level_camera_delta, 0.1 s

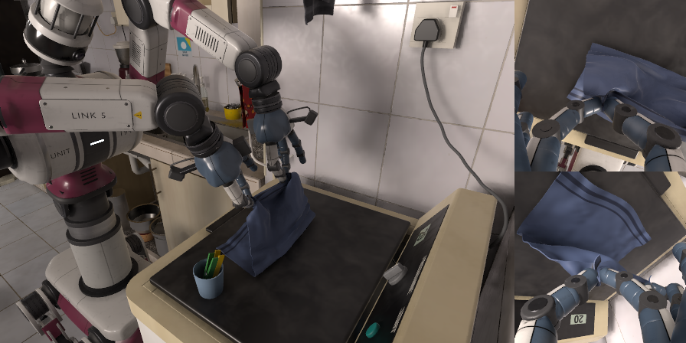R -31 331 540, 38 87 30, -13 -27 95, 0, tips 0 -11 145, 23 77 145, 0 6 147, -23 77 145. L 48 334 641, 21 97 -8, -36 0 -93, 0, tips 0 11 145, 23 -78 145, 0 -5 146, -23 -79 145. Camera 459, -1 46 89, 100 3 0

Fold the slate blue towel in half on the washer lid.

R528486481499504490501t500519490i500500500m500471482r500500499 L531486479497500491500t500468480i500501500m500542465r500501500
